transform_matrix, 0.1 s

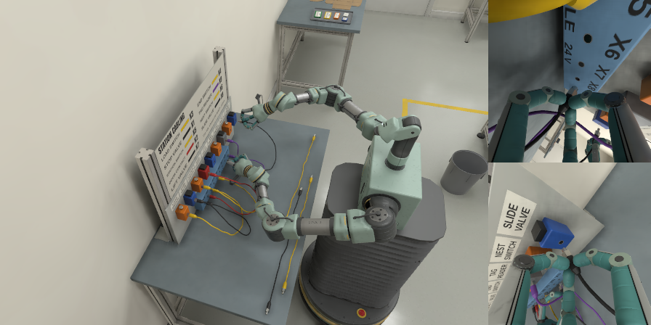R 704 -294 174, 78 11 -61, -61 -9 -79, 10, tips 0 -9 132, 14 6 133, -13 6 132. L 704 -113 63, 74 -55 -39, 66 47 59, 9, tips 0 7 130, 14 -7 133, -14 -6 133. Base. Camera 265 911 1299, 23 -62 -75, -95 -31 -3
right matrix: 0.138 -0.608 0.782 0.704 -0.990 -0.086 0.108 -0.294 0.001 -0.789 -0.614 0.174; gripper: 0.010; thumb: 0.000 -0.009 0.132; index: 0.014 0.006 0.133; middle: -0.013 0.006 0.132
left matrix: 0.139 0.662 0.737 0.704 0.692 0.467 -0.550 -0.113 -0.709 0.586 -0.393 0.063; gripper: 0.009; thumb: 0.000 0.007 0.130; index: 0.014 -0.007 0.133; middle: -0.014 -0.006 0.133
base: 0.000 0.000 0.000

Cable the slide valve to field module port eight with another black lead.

right matrix: 0.136 -0.610 0.780 0.706 -0.991 -0.084 0.108 -0.294 0.000 -0.788 -0.616 0.172; gripper: 0.000; index: 0.002 0.003 0.124; middle: -0.001 0.004 0.124
left matrix: 0.138 0.661 0.737 0.707 0.692 0.468 -0.550 -0.113 -0.709 0.586 -0.393 0.059; gripper: 0.000; thumb: 0.000 0.004 0.128; index: 0.003 -0.002 0.126; middle: -0.004 -0.002 0.126
